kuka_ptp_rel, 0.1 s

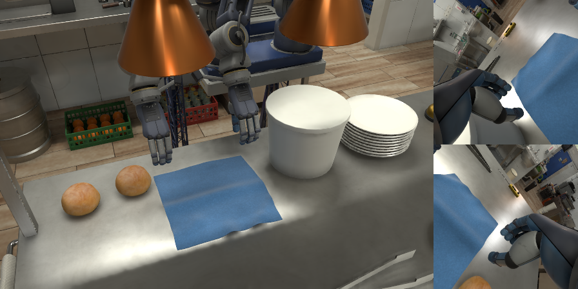R joints 49 38 11 96 44 25 -79, 689 -453 143, 0 0 -100, 100 1 0, 36, tips 12 15 104, 17 64 105, 3 64 105, -11 64 102. L joints -56 43 -16 86 -33 30 73, 686 -266 143, 0 0 -100, -100 -1 0, 36, tips 13 -15 105, 18 -64 105, 4 -64 105, -10 -64 103. Torso joints 599. Camera 1358 -541 677, -75 24 -61, 33 95 -3

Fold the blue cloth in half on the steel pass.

R: PTP_REL {A1 -0.38, A2 2.30, A3 1.00, A4 -0.49, A5 0.60, A6 -2.21, A7 -0.77}
R: GRIP(35.5)
L: PTP_REL {A1 1.25, A2 2.38, A3 0.21, A4 -1.23, A5 -0.03, A6 -1.68, A7 -0.45}
L: GRIP(36.4)
